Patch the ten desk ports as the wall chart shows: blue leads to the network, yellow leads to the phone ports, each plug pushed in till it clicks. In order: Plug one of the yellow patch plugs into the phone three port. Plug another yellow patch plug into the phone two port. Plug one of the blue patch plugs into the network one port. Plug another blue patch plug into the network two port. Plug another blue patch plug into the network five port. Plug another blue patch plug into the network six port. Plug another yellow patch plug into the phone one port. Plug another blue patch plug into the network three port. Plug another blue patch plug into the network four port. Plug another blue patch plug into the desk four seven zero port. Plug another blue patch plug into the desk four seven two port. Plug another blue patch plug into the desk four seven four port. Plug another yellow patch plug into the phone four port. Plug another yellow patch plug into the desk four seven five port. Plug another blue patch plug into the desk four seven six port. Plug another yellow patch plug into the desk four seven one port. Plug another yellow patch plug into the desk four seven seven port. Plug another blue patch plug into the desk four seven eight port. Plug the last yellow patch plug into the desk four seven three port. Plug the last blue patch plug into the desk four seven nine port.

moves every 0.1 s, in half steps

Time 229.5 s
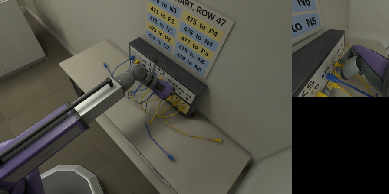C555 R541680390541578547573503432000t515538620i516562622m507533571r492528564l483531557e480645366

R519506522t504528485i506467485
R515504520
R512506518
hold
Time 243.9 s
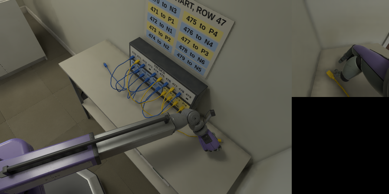C555 R599708330561577518529500404009t515528622i515567623m506536587r491532578l482532570e534670337

hold
hold
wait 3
R510506517t500498500i500501500
R522516532500498500500
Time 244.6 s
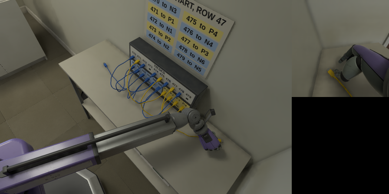C555 R601709333561577519529500404009t515527622i515567623m506536587r491532578l482532570e535670338

R524526533
R515528520501498498500t500501500i500499500
R508528513t500502500
R504526508
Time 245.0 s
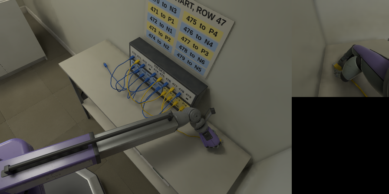C555 R604715337561576519530500405009t515527622i515567623m506536587r491532578l482532570e539676343

R502516504
hold
Rt499500500i500498500
Rt498504500i500494499
hold
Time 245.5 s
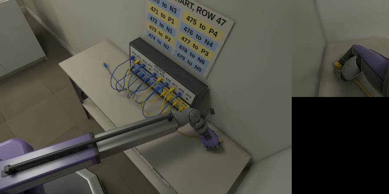C555 R604717338561576520530500405007t517529622i515566623m506536587r491532578l482532570e539678343

hold
Rt498504500i500501500
Rt498501500i499504501
Rt499508497i501496499m501499498r500499498l501500499
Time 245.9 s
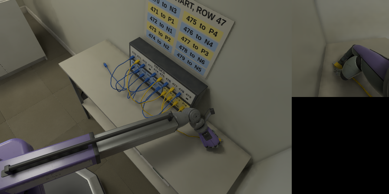C555 R604717338561576520531500405003t517532622i516563622m506536587r491532578l482532570e539678343

Rt500516494i502486497m501498496r500499496l501499496
Rt500520492i503480495l502499496
Rm500498496r500499496l502499496
Rt501520493i503480494m500498496r500499496l502500496
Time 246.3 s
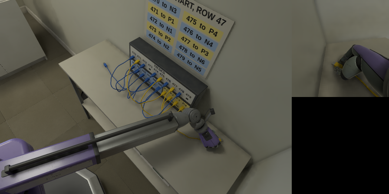C555 R604717338561576520530500405000t517536621i516561622m507534583r491531575l483531566e539678343

R498498499m500498496r500499496l501499496
Rt501520492m500499496r500499496l501499496
Rm500499496r500499496l500499496
Rm500499496r500499496
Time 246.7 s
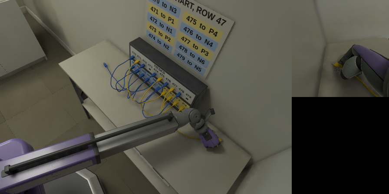C555 R604717338561576520530500405000t517536621i516560622m507532577r492529570l483530560e539678343

R497494501m500499496r500499496l500500498
R487474505m500500496r500499496l501501498
R472452510500498500500t501517493i502485495r500500496
R443456505500494500500t501511496i501491498m500500497r500500496l500501499
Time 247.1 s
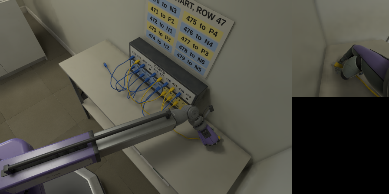C555 R600711339561576520531500405000t515536621i516561622m507532573r492528566l484531557e536674344

R417474497500492500500t502509497i501493498m500500497
R405480491500492500500t502510497i501491498m500501498r500500497
R402478491500492500500t503511496i502488497
R399476492500492500500t502513495i502485496
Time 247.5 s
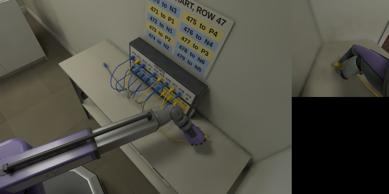C555 R580707338560576524537500407000t516537621i516562622m507533570r492528564l483531556e517669340

R399474492500492500500t503515494i503483495
R400474490499490502500t502517493i503481494
R402476491499490502500t503519492i504480494
R402478491502492501500
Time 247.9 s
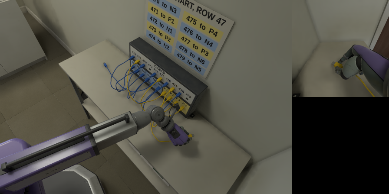C555 R559702337558577527543499410000t517537621i518562622m507533570r492528564l483531556e496665335

R403480490502492501500
R405478486500492500500i500480493
R404476488500490500500
R405470501499490502500
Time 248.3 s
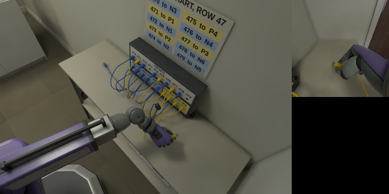C555 R539697334557576531549500413000t516537621i516561622m507533570r492528564l483531556e475661329

R412462515499490502500t505519492
R423454535500490500500
R434448547502492501500
R445446559502492501500
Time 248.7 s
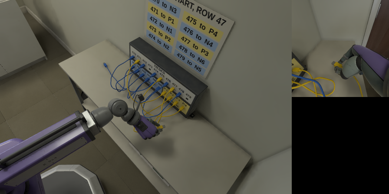C555 R523687342554576535554500416000t518536622i516561622m507533570r492528564l483531556e460654331

R452444567500490500500
R450444570500490500500
R446448569500490500500
R446456572502490501500
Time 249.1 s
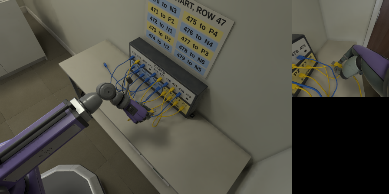C555 R514678355552577537559499419000t519536622i516561622m507533570r492528564l483531556e450645340

R450466577502490501500
R460476587500490500500t501520491i503481494m500500499
R469482595500490500500
R473486597502490501500
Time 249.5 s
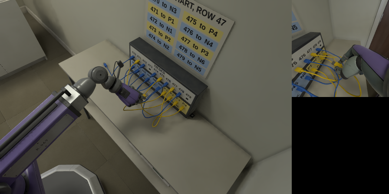C555 R504672376549577541565499424000t518537621i516562622m507533570r492528564l483531556e444641352

R474488596502490501500t501517493i503482495
R479492599500490500500t502518492i504480493
R487496605500490500500
R501506609502488501500t502519492
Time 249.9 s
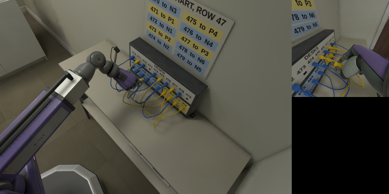C555 R500671395547577543569499427000t518537621i518561622m507533570r492528564l483531556e442639370

R512512607502488501500i501480493
R524522593503490499500
R531528572
R529530546502496501500
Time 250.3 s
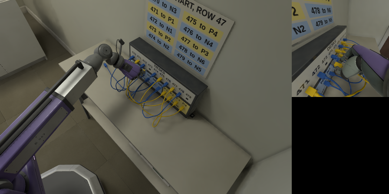C555 R504676416544577547573500432000t517537621i517561622m507533570r492528564l483531556e447643386

R522528525
R513516509
R504504501t504513495i501486496
Rt503507497i500492498
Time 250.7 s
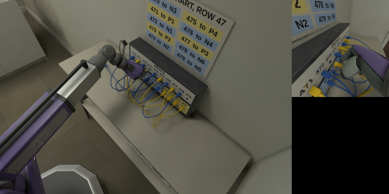C555 R507680419543577547574500433000t518537621i516562622m507533570r492528564l483531556e450646390

hold
hold
Rt501508498
R501496496
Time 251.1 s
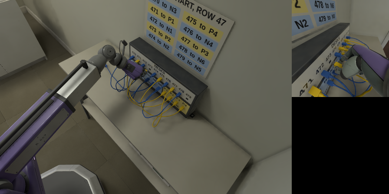C555 R507680419543577547574500433000t519536622i516562622m507533570r492528564l483531556e450646390

hold
hold
R502498497
hold
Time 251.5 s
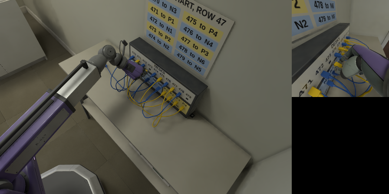C555 R507680418543577547574500433000t519536622i516562622m507533570r492528564l483531556e450646389

R499498497
hold
R501498498498498499500
R503498499496492499500
R504496501494488501500
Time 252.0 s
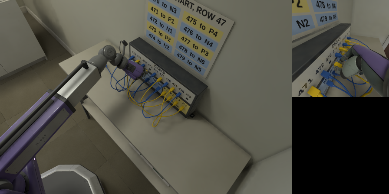C555 R507680419541578547576498435000t519536622i516562622m507533570r492528564l483531556e450646389

R506496502494488501500
R508496503494490501500
R507496504
R507496504t500508497
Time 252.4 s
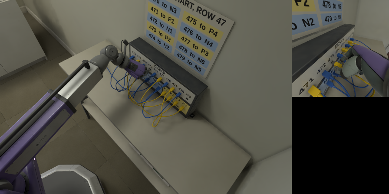C555 R509680419538580547580497440000t519536622i516562622m507533570r492528564l483531556e452645389

R508496506
R507498504
hold
R500498500t501509497i501490498
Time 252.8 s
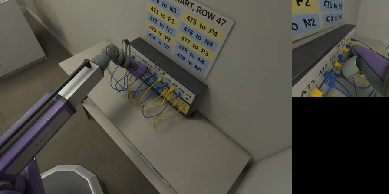C555 R510679421538580547580497440000t517536622i516562622m507533570r492528564l483531556e453645390

Rt502511496i502488497
Rt501513494i502485496
R501498503t503521490i504477492m500500501r500501499
R502500511t504529484i506469487
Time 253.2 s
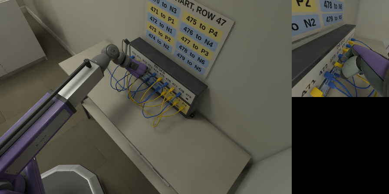C555 R510679421538580547580497440000t518537621i516562622m507533570r492529564l483531556e453645390

R506502516t504530484i507467486
R508502520
R511500522m500500499
R516500523t503529484
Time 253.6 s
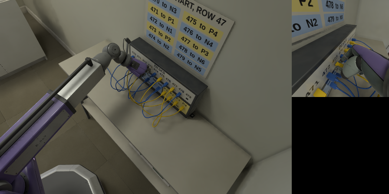C555 R511679422539580546579497439000t516539621i515563622m507533571r492529564l483531556e455645393

R517502521
hold
hold
R501502506t506526486i506467487r500500498
